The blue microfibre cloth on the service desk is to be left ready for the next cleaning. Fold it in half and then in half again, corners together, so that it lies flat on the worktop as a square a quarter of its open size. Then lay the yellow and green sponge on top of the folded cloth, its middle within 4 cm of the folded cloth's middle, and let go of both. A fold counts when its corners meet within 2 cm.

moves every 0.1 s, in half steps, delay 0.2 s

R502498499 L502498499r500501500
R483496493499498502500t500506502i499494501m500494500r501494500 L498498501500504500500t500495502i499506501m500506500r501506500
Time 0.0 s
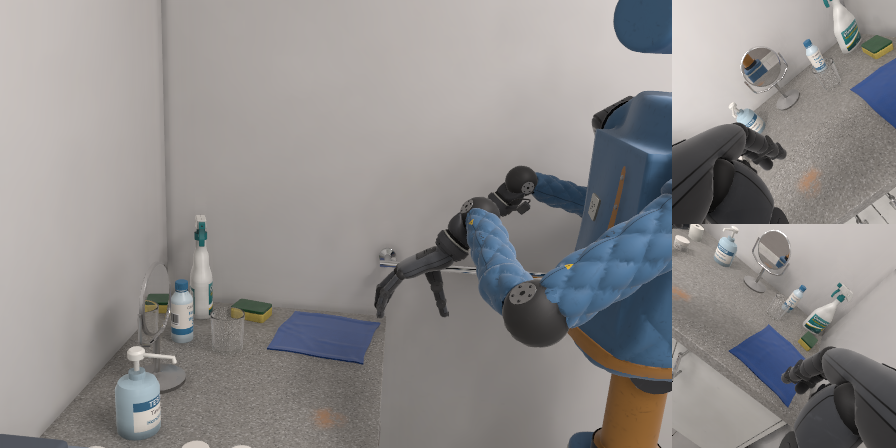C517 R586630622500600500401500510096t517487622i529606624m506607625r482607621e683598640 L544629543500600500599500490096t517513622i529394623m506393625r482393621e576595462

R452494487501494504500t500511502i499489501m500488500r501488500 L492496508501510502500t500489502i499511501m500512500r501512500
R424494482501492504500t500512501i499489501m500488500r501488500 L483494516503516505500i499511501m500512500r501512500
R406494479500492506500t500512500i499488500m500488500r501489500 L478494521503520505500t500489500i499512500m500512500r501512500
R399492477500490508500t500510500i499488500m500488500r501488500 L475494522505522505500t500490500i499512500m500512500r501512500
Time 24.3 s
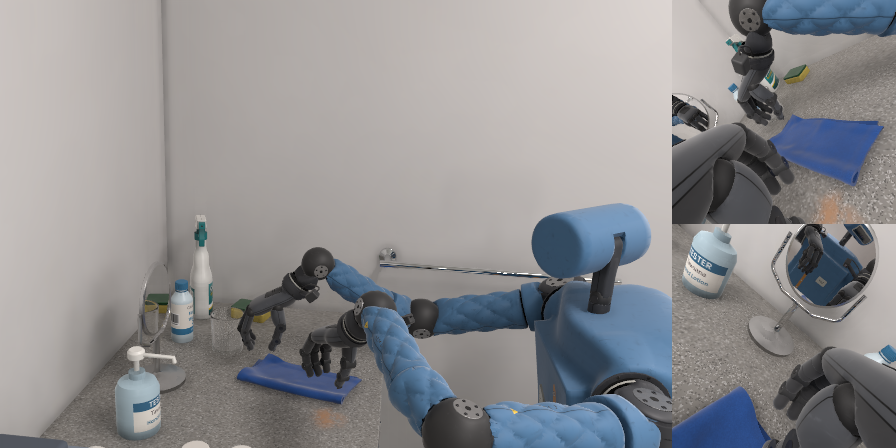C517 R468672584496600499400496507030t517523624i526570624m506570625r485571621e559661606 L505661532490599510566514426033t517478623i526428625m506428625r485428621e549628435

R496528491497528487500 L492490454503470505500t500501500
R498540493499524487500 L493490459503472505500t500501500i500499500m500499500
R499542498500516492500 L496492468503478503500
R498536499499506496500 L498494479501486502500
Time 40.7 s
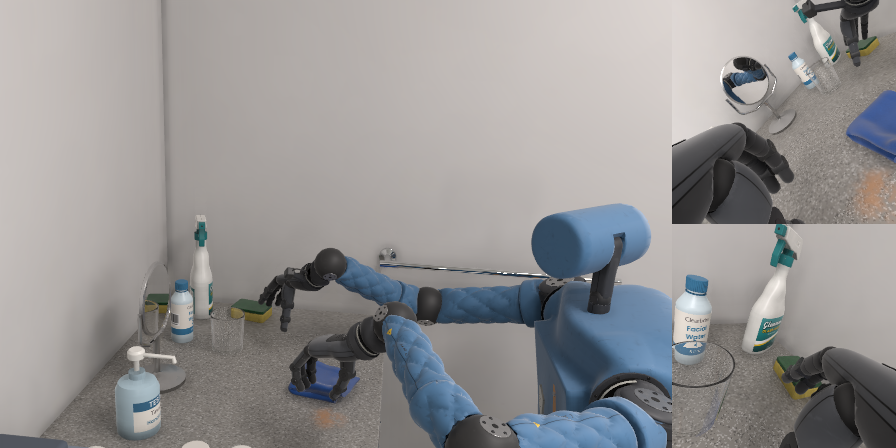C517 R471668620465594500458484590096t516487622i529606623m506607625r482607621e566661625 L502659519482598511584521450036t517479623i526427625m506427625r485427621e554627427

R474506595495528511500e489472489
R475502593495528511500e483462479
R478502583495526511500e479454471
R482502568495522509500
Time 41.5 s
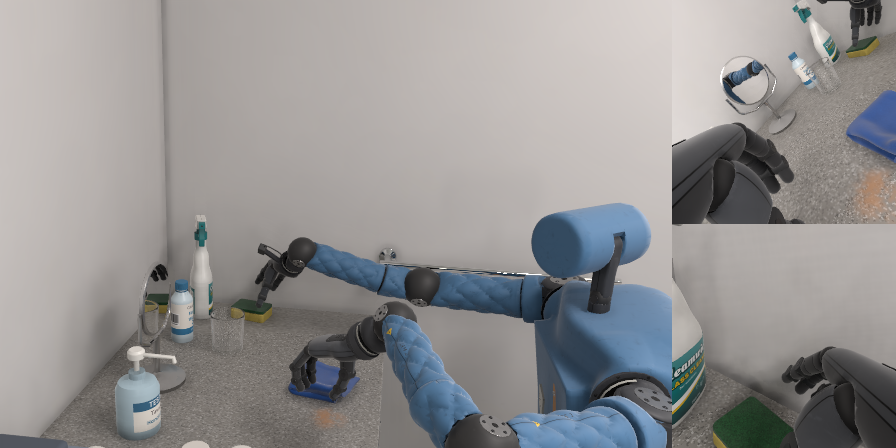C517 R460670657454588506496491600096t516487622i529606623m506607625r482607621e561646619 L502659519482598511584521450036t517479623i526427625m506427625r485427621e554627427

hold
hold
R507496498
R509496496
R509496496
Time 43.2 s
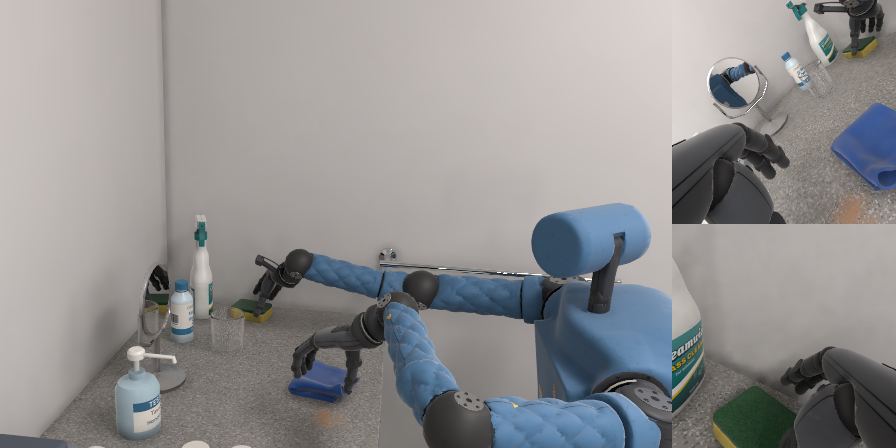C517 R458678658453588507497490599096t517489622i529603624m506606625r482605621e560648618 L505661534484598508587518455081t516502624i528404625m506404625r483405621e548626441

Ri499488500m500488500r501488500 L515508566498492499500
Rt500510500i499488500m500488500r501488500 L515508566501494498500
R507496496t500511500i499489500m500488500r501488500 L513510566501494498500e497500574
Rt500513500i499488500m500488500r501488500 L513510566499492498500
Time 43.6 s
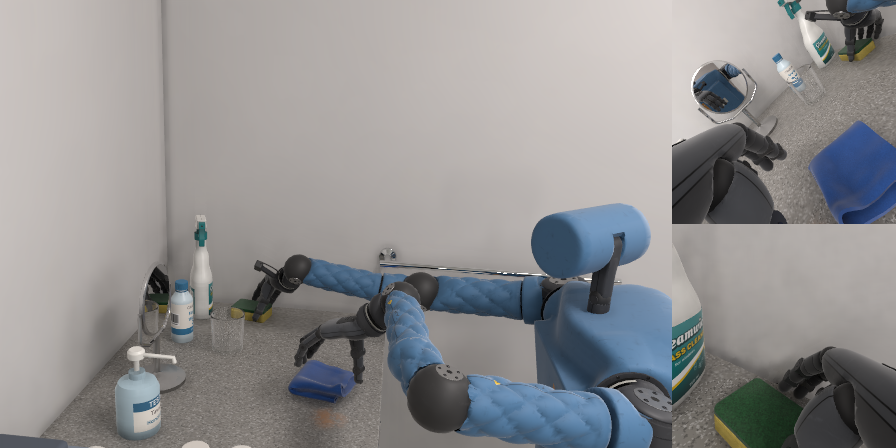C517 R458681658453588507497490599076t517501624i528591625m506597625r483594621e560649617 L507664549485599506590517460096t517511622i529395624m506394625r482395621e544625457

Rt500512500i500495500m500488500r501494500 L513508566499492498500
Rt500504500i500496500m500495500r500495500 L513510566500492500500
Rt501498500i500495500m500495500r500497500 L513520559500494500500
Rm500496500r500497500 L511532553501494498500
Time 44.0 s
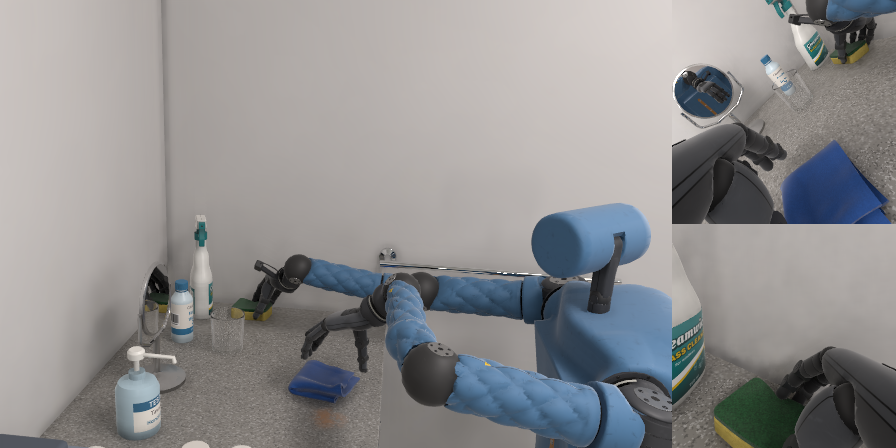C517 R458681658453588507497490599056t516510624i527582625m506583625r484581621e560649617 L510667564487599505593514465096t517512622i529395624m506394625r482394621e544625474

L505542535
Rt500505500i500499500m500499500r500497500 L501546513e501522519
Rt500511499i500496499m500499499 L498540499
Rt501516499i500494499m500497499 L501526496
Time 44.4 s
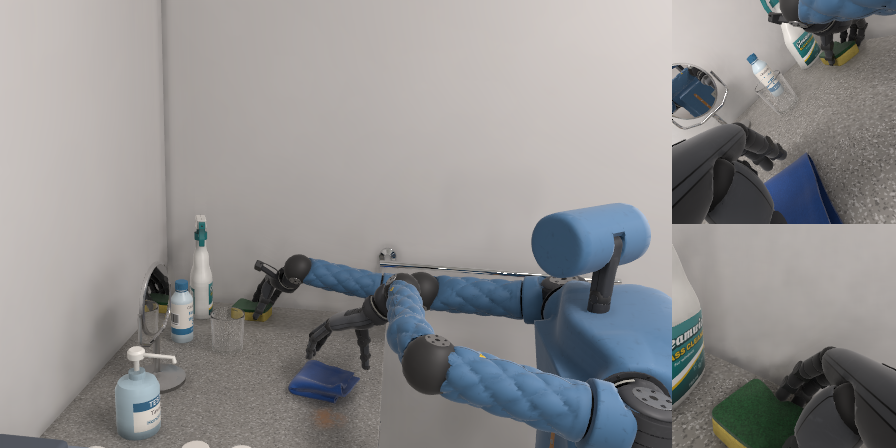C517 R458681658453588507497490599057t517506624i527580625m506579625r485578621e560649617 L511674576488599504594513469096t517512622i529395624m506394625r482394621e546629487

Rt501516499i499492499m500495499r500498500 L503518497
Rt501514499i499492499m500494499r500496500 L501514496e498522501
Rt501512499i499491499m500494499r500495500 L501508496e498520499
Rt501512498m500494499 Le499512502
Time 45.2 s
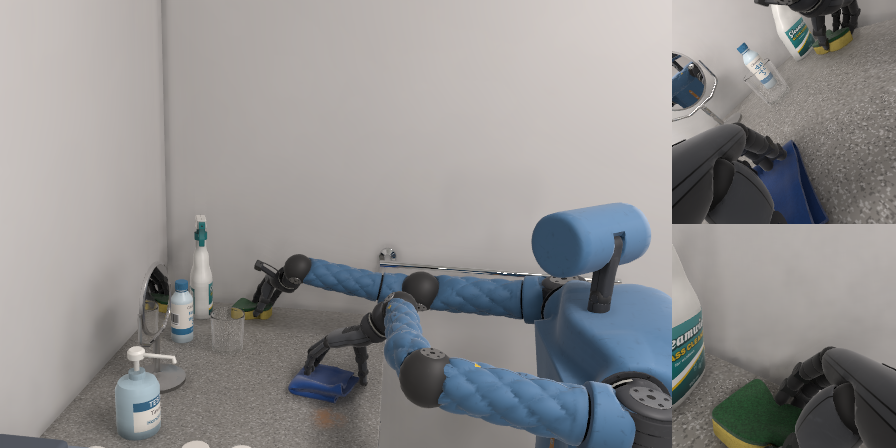C517 R458681658453588507497490599040t517518623i526574624m506575624r485572621e560649616 L511682576488599504594513469096t517512622i529395624m506394625r482394621e545635487

Rt500504500i500497500 L495496503
Rt500503500r500497499 L495498503
Ri500497500
Rt500504500 Lt500499501i500502501m500502500r500502500
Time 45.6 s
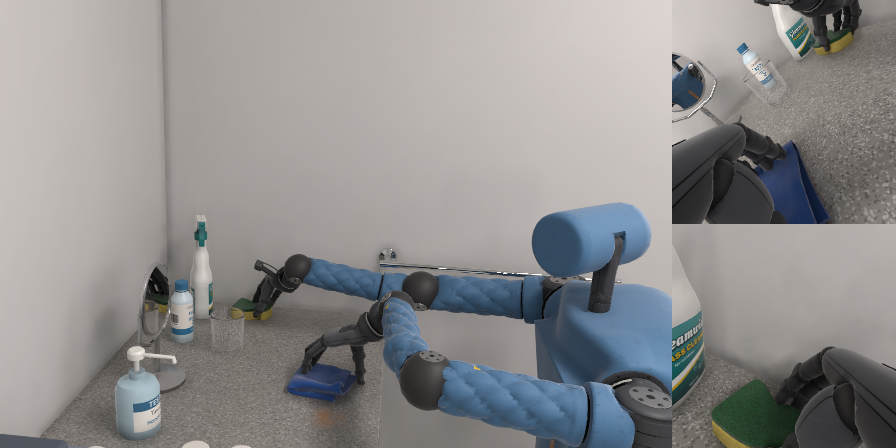C517 R458681658453588507497490599043t517515624i526575625m506574625r485570622e560648616 L509682577488599504594513469096t517512622i529395624m506394625r482394621e546636488

Ri500497500m500498500 L503490497t500501500i500499500m500499500r500499500
Rt500504500 L505480497m500498500
L507460498
Ri500497499 L507442496r500499500
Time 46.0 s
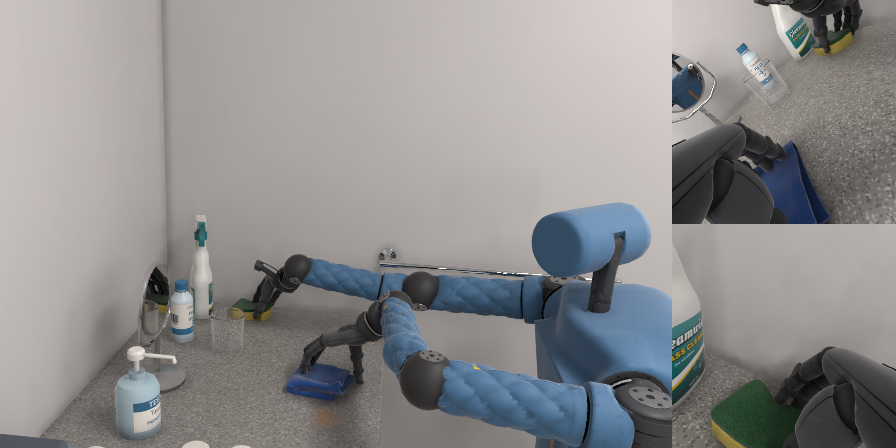C517 R458681658453588507497490599045t517513624i526575625m506574625r485569621e560648616 L509682577488599504594513469096t516512622i529396624m506395625r482395621e546636488

L505452495
L503478497
hold
Ri500497500
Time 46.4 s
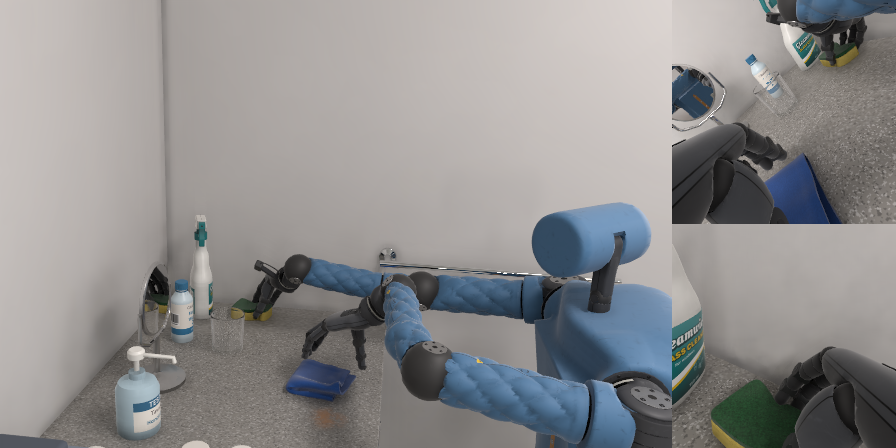C517 R458681658453588507497490599046t516512624i526576625m506574625r485569621e560648616 L510672577488599504594513469096t516512622i529396624m506393625r482393621e546632488

hold
hold
L503496497
L502496494
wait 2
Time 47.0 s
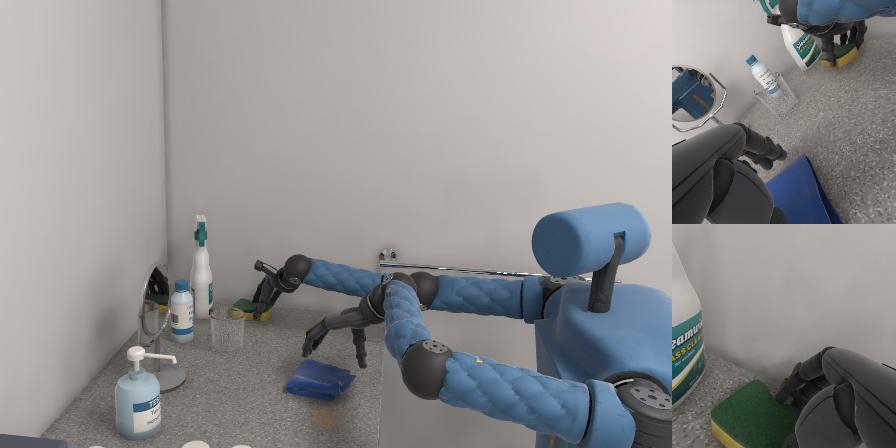C517 R458681658453588507497490599046t516512624i526576625m506574625r485569621e560648616 L510672577488599504594513469096t516512622i529396624m506393625r482393621e546632488

hold
L497500510495496503500t500496501i500504501m500504500r500504500
L494502523490492506500t500491502i499509501m500510500r501510500
L494504531488490505500t500490501i499511500m500512499r501511500
L493504527490490506500t500488501i499509499m500511500r501511500
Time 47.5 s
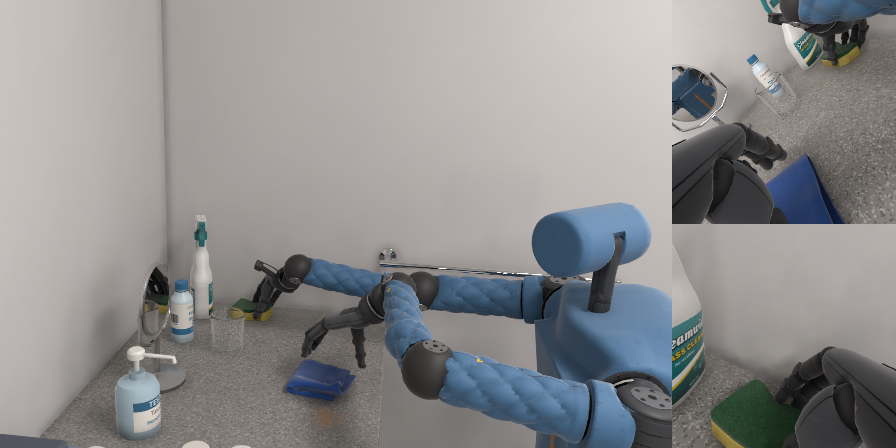C517 R458681658453588507497490599046t516512624i526576625m506574625r485569621e560648616 L509672577487599503595513470096t516512622i529397624m506393625r482394621e547632489

L494510523490492506500m500505500r500505500
L495514519492494506500i500499500r501506500
L497522510t500500499i500502500m500502500r500501500
L500526500t500501500i500501500m500501500r500504500
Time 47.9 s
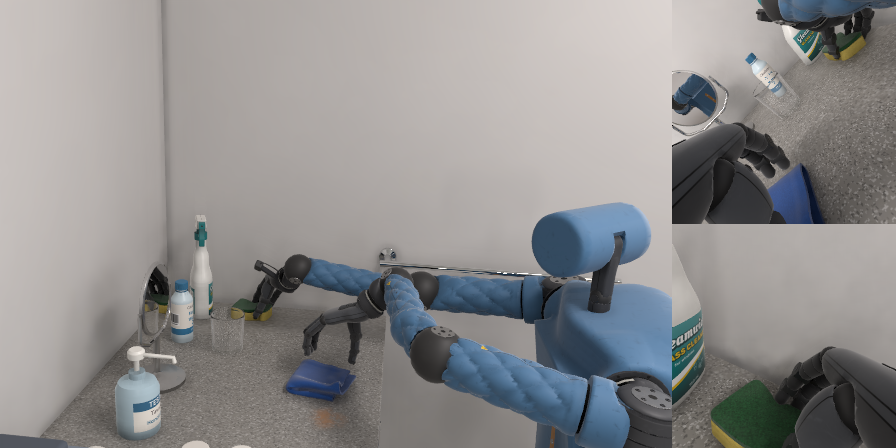C517 R458681658453588507497490599047t516512624i526576625m506574625r485569621e560648616 L507674583484598493596514476074t517498624i528409625m506407625r483407621e552632502

L501520496500500500500t500496500i500505500m500502500
L503512497t500498500i500502500m500502500r500501500e501504502
L502506499t500498500m500501500r500504500
Lt500493500i500504500m500503500r500505500
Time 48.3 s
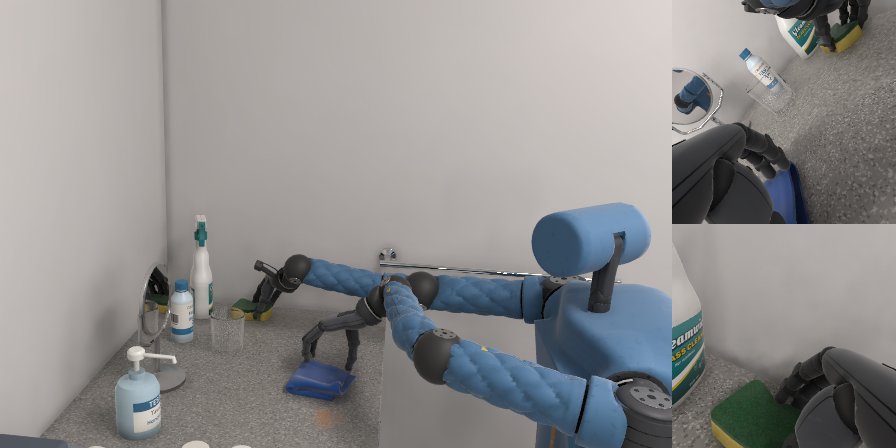C517 R458681658453588507497490599047t516512624i526576625m506574625r485569621e560648616 L506680585482598491596515477072t517497624i527411625m506408625r484410621e553634505

Lt501487500i499507500m500504500
L503496497t501487500i499508500m500505500r500503500
Lm500505500r500505500
Li500504500m500506500r501507500
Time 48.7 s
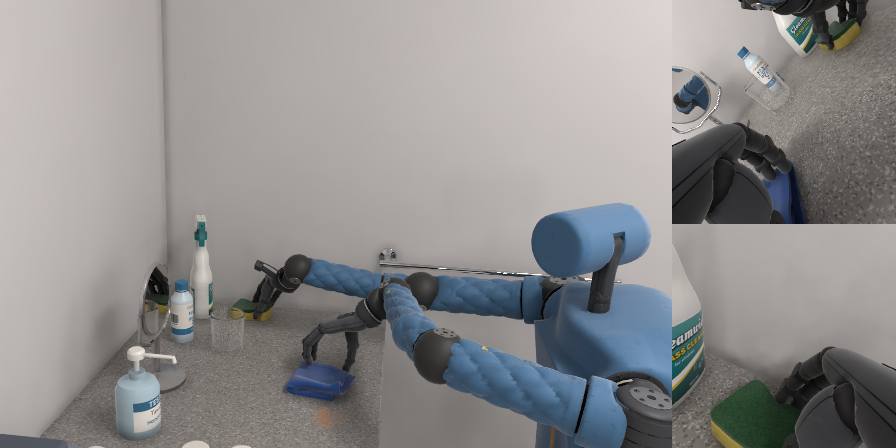C517 R458681658453588507497490599047t516512624i526576625m506574625r485569621e560649617 L506681585482598491596515477056t517487624i527417625m506412625r484415621e553634505

Lt499500500i500503500m500505500r501508500
Li500503500m500505500r501507500
hold
Li500502500m500503500r500504500
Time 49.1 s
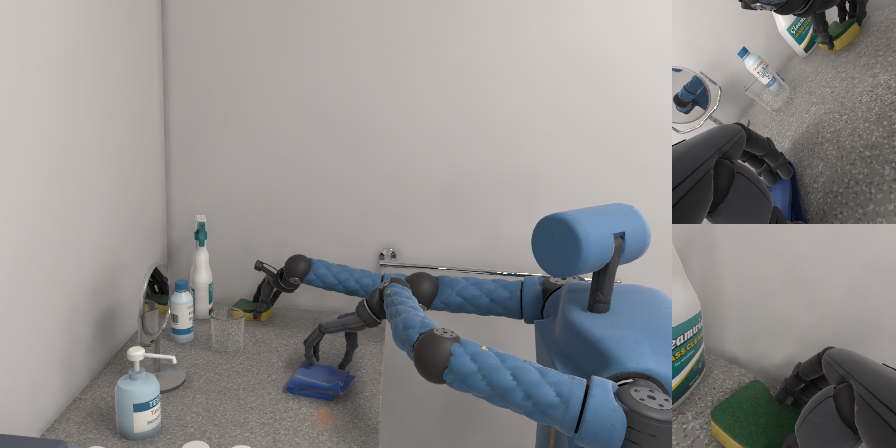C517 R458681658453588507497490599047t516512624i526576625m506574625r485569621e560649617 L506681585482598491596515477046t517482624i526422625m506418625r485423621e553634505

hold
Lm500502500
L502494499t500502500i500499500m500499500r500498500
L502490499t500507500i501493500m500494500r499491500
L502490499t500512500i501487500m500489500r499486500
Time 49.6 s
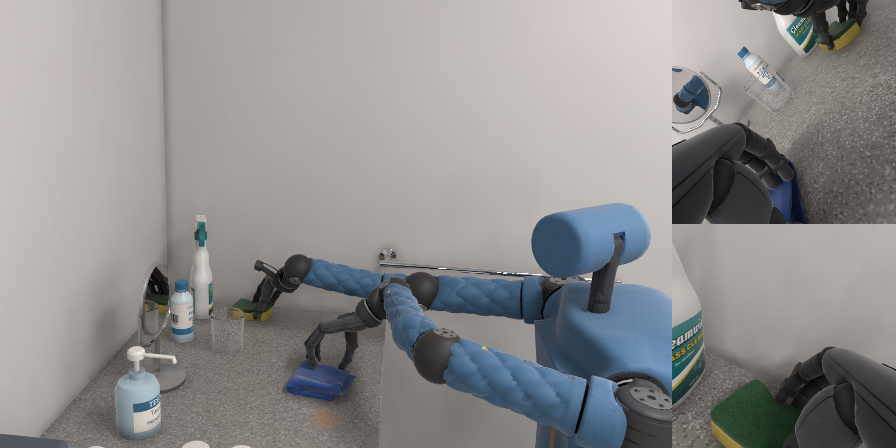C517 R458681658453588507497490599047t516512624i526576625m506574625r485569621e560649616 L506681585482598491596515477043t517483624i526424625m506421625r485428621e553634505

Lt500512500i501488500m500490500r499486500
Lr499490500
hold
Li500499500
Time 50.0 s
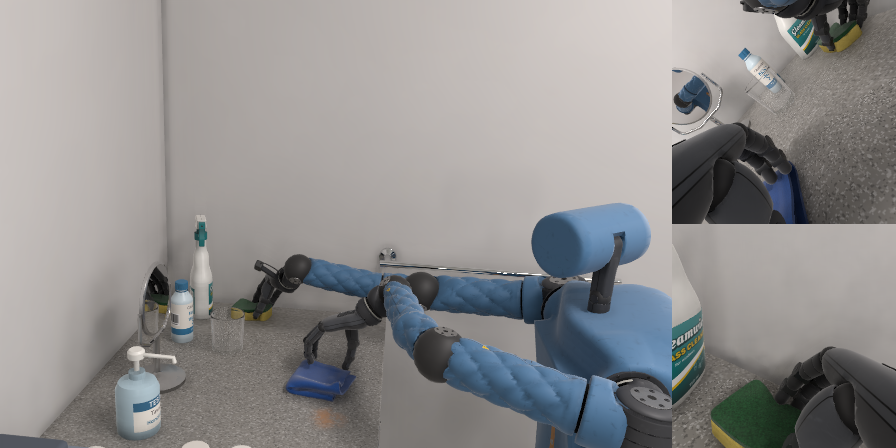C517 R458681658453588507497490599047t516512624i526576625m506574625r485569621e560649616 L506680585482598491596515477063t517493624i527413625m506412625r484415621e553634505

hold
L501498496
L501502496
L502506494
L502508494
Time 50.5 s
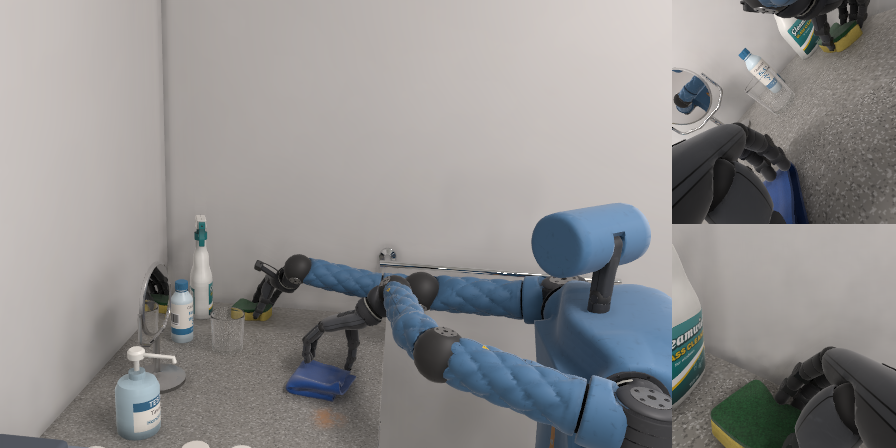C517 R458681658453588507497490599047t516512624i526576625m506574625r485569621e560649616 L506680585482598491596515477070t517497624i527410625m506410625r484410621e553634505

L502504494
hold
hold
L503498503
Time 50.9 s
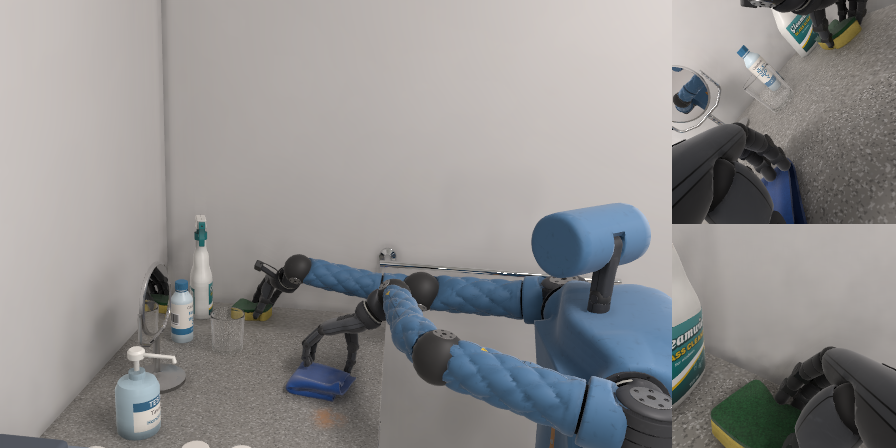C517 R458681658453588507497490599047t516512624i526576625m506574625r485569621e560649616 L506681584482598491596515477070t517497624i527410625m506410625r484410621e553635505

L505498505
L505500503
L502500499
L502500494
L500498492
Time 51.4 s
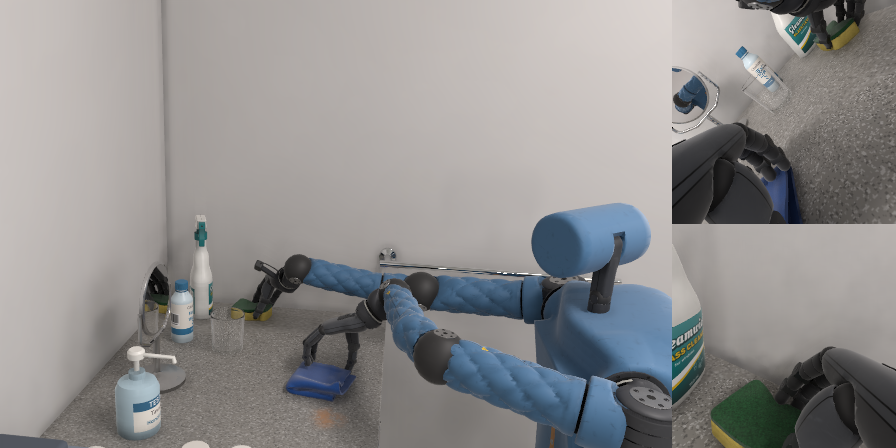C517 R458681658453588507497490599047t516512624i526576625m506574625r485569621e560649617 L506682586482598491596515477070t517497624i527410625m506410625r484410621e553635506

L498498491
L500496492
L502496492
hold
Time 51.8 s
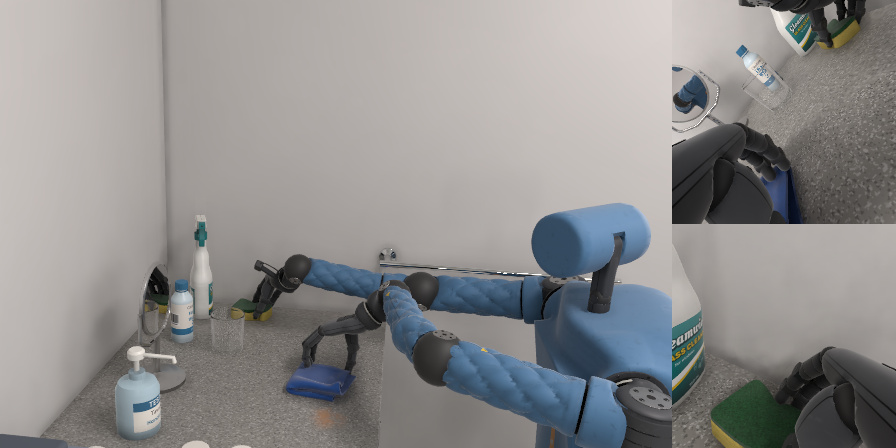C517 R458681658453588507497490599047t516512624i526576625m506574625r485569621e560649617 L506682585482598491596515477070t517497624i527410625m506410625r484410621e553635505

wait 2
L502498499
L502500499
L502502499
L501502496
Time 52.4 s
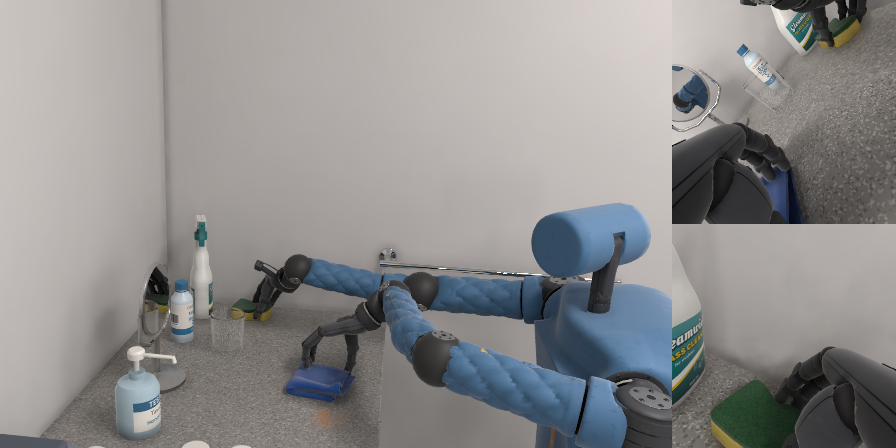C517 R458681658453588507497490599047t516512624i526576625m506574625r485569621e560649617 L506682584482598491596515477070t517497624i527410625m506410625r484410621e552635504

L501502496t500502500i500498500m500498500r500498500
L501502498m500497500
L498502499t500505500i500496500m500495500r500496500
Lm500495500
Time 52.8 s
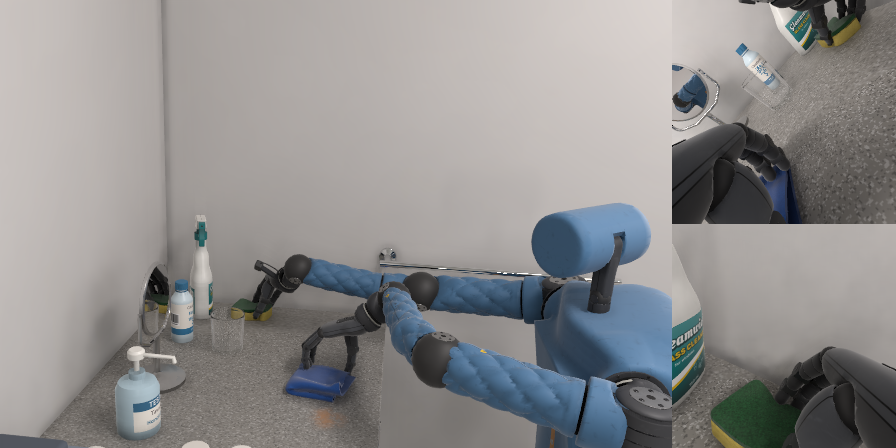C517 R458681658453588507497490599047t516512624i526576625m506574625r485569621e560649616 L506683584482598491596515477070t517497624i527410625m506410625r484410621e552636504

L499500498t501504500
Lt501504499
Lt500502500r500501499
Lt500495500i500503500m500502500r500505499
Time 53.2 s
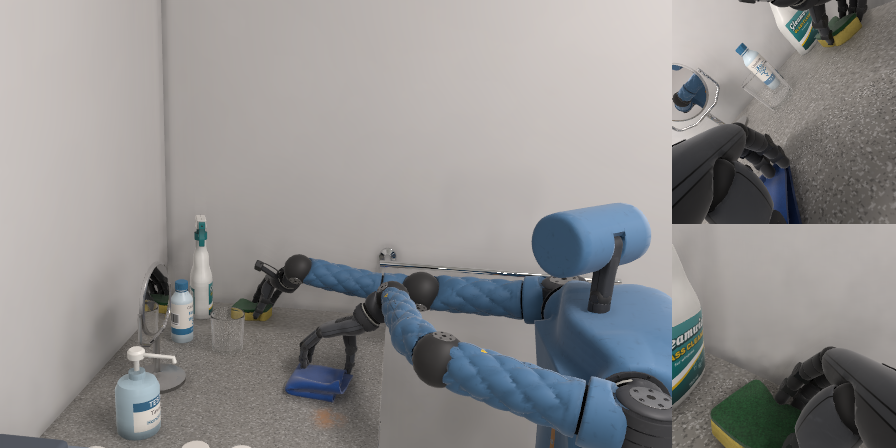C517 R458681658453588507497490599047t516512624i526576625m506574625r485569621e560649616 L505683584483598491596515477078t517500624i528406625m506405625r483406622e553636505

Lt500489501i500506501m500504500
L503502497t501486501i500507501m500505500
Lt501490500i500505500m500505500r500503500
Lt501496500i500502500m500503500r500503500
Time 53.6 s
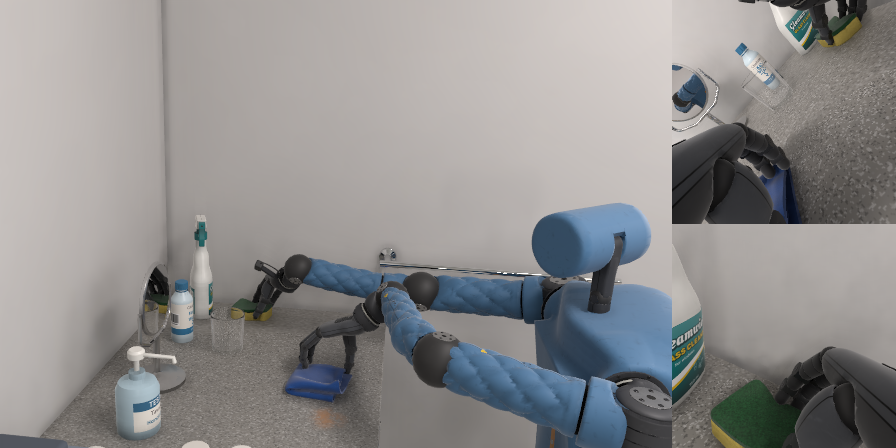C517 R458681658453588507497490599047t516512624i526576625m506574625r485569621e560649616 L505683584483598491596515477070t516495624i527410625m506407625r484410621e553636505

Lt501500499i500500499m500503500r500504500
Li500501500m500503500r500505500
Li500500499r500503501
Lt500504500i500497500m500499500r500498501
Lt500509500i501492500m500495500r499491501
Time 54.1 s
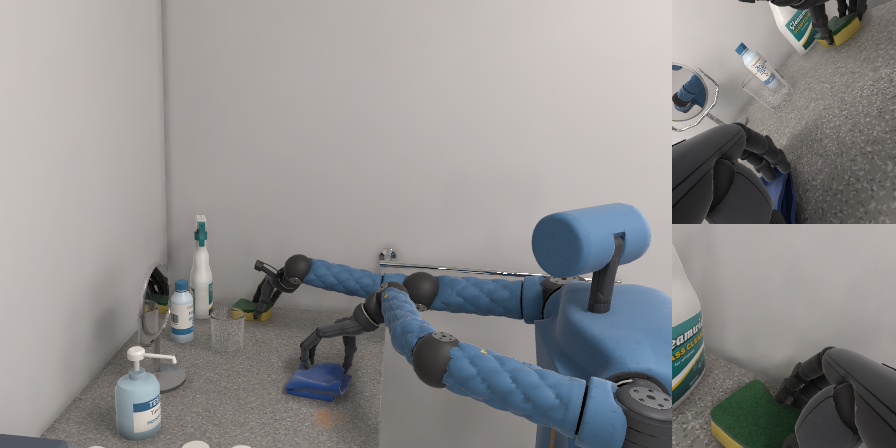C517 R458681658453588507497490599047t516512624i526576625m506574625r485569621e560649616 L505683584482598491596515477062t517490624i527414625m506411625r484415621e553636505

Lt500512500i501491500m500493500r499489500
Lt500512500m500493500
Lt501510499m500495500
Lt501508499
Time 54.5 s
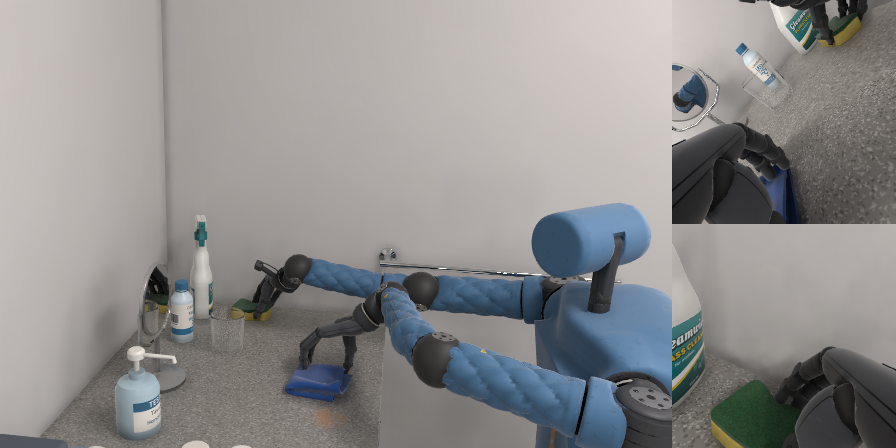C517 R458681658453588507497490599047t516512624i526576625m506574625r485569621e560649616 L505683584482598491596515477072t516495624i528407625m506407624r483408622e553636505

Lm500498500r500499500
hold
Lt502503500
hold
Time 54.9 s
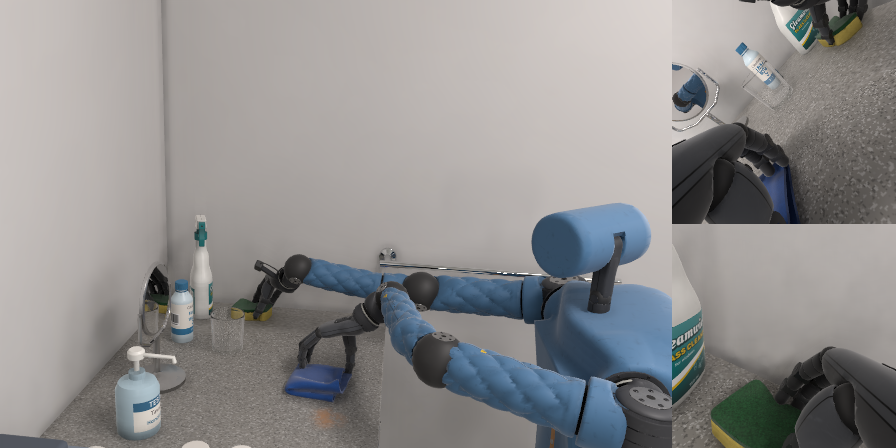C517 R458681658453588507497490599047t516512624i526576625m506574625r485569621e560649616 L505683584482598491596515477084t516504623i528405625m506403624r483405621e553636505

Lt501497501i500501500m500501500r500503500
Lt501489501i500505500m500503500r500505500
Lt501481501i499509501m500505500
Lt501477501i499510501m500506500
Lt501485500m500506500r500503500
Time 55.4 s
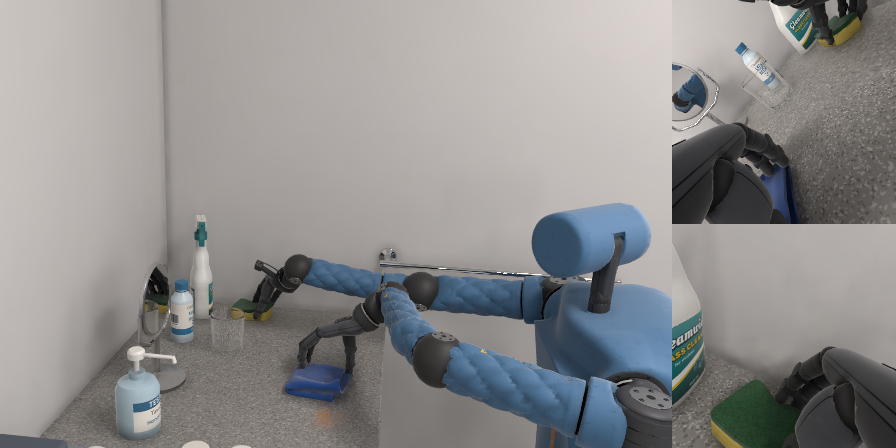C517 R458681658453588507497490599047t516512624i526576625m506574625r485569621e560649616 L505683584483598491596515477082t516503624i528406625m506403624r483407621e553636505

Lt501495499r500505500
Li500502499m500505500r501507500
Li500502499m500505500r501508500
Li500502499m500506500r501507500
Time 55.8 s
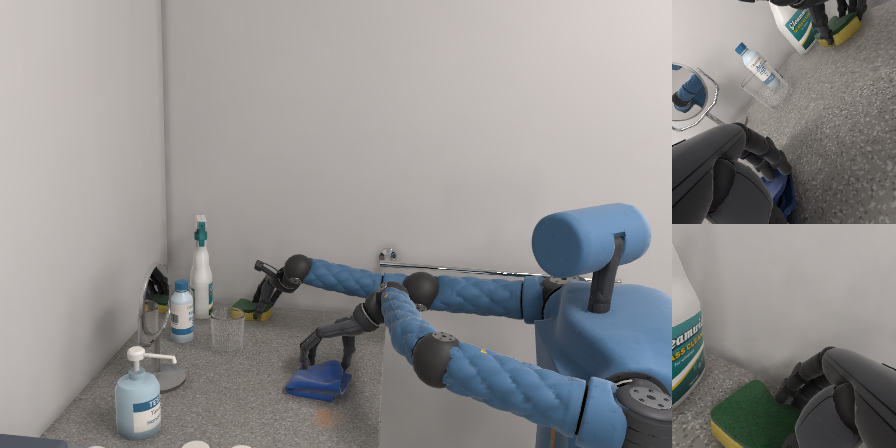C517 R458681658453588507497490599047t516512624i526576625m506574625r485569621e560649616 L505683584483598491596515477056t517485624i527416626m506409624r484411621e553636505

Li500502500m500505500r501506500
Li500502500m500504500r500505500
Lm500503500
Lm500503500r500503500
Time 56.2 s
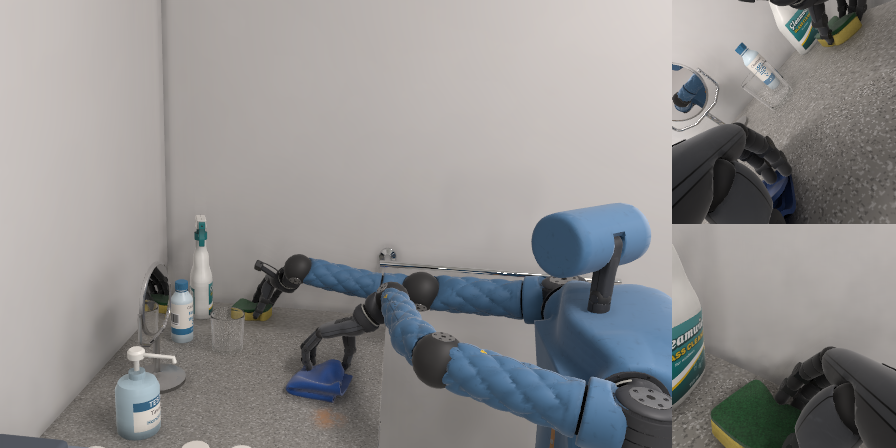C517 R458681658453588507497490599047t516512624i526576625m506574625r485569621e560649616 L505683584482598491596515477052t517486624i527419625m506415624r485420621e553636505

Li500501500
L503498497t500502500i500499500m500501500r500500499
Lt500509501i501493501m500494501r499491500
Lt500516500i501486500m500487500r498483500
L502498499t500517500i501485500m500486500r498482500
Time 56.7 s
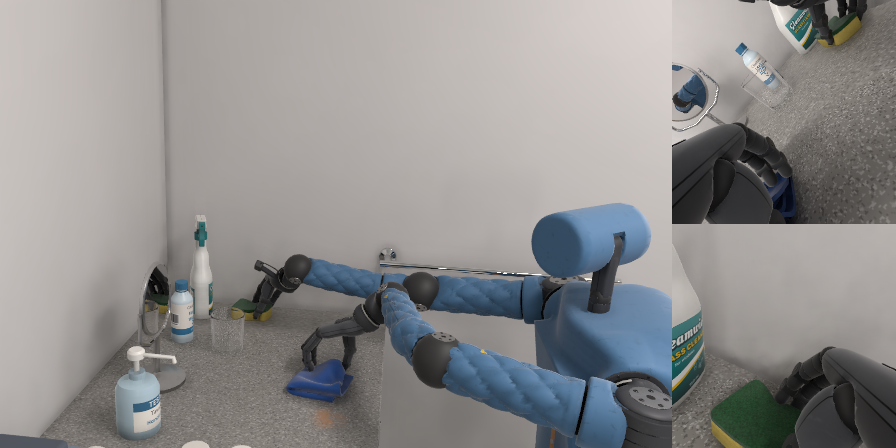C517 R458681658453588507497490599047t516512624i526576625m506574625r485569621e560649616 L505683584482598491596515477051t517486624i527419625m506417625r485423621e553636505

Lt501515499i501490499m500489499r499487500
Lt501512498m500496499
Lm500499500r500498500
Lt501506499
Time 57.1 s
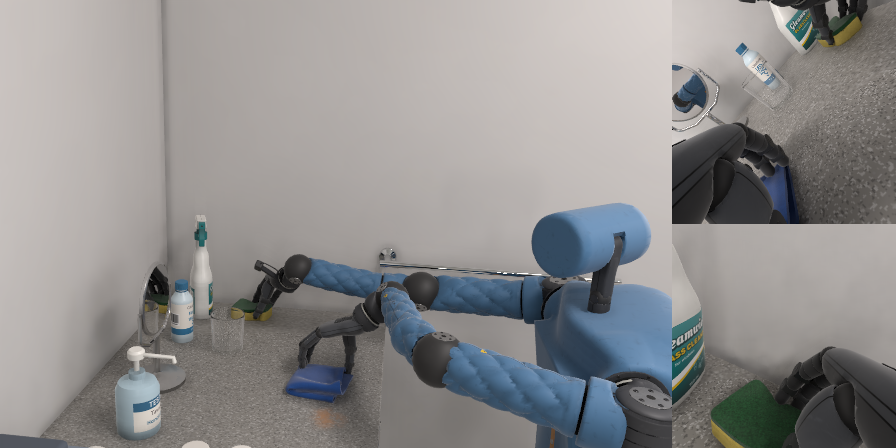C517 R458681658453588507497490599047t516512624i526576625m506574625r485569621e560649616 L505683584482598491596515477083t516503624i528404625m506403625r483404621e553636505

L502492499t501505499i500498500m500498500r500498500
L504480501
L503462503t501503499i500496500m500496500r500496500
L504446499t500499501
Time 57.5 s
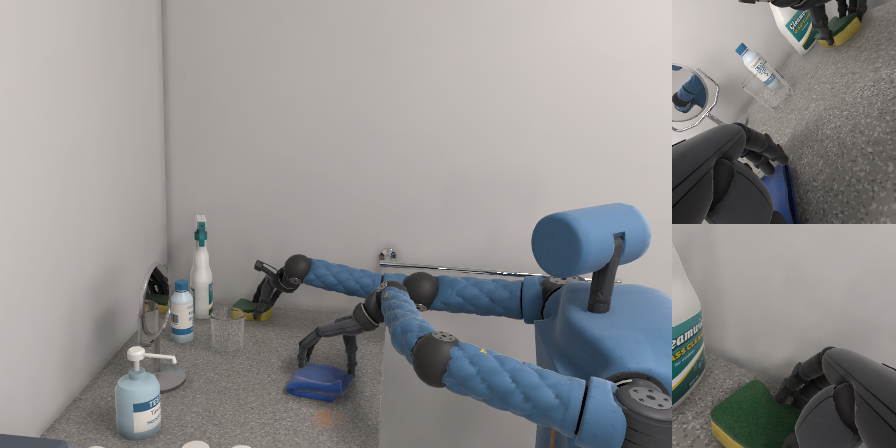C517 R458681658453588507497490599047t516512624i526576625m506574625r485569621e560649616 L505682584483598491596515477092t517510622i528402625m506402624r483402621e553636505

L506450487504502499500t500499501i500497500m500496500r500496500
L509466467509508496500i500498500
L514480456514512493500t499501500i500497499m500496500r500496500
L516486455516512494500e470500421
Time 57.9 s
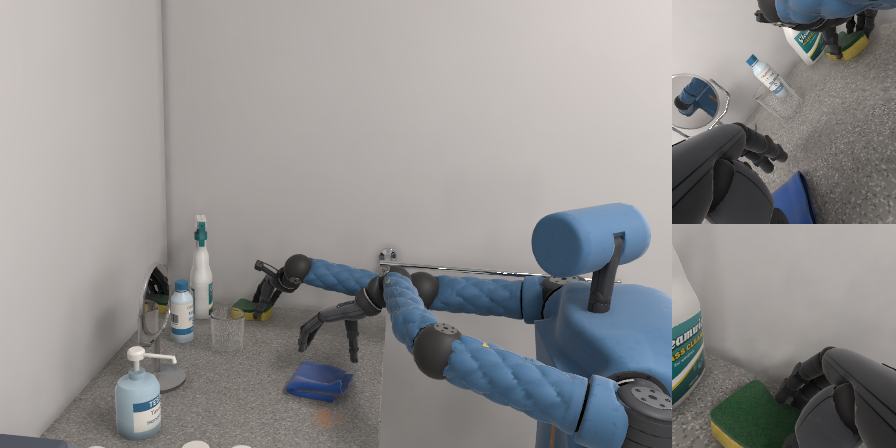C517 R458681658453588507497490599047t516512624i526576625m506574625r485569621e560649616 L506673584483598493596515476096t517511623i529397625m506398624r482398621e553631504

L515490467514510495500
L509494484
R507498498
hold
